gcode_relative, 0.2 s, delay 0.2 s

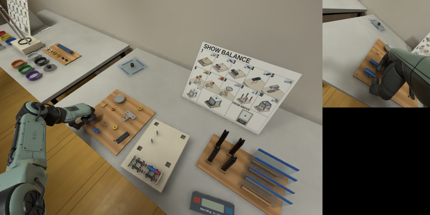R 278 630 15, 0 0 -100, 96 29 0, 11, tips 22 35 128, 23 78 131, 8 53 90, -13 48 80. Base. Camera 347 68 661, 34 50 -79, 80 -60 -3

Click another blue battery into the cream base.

G91 G1 X-0.1 Y0.3 Z-1.1 A0.0 B0.0 C0.0 S10.7
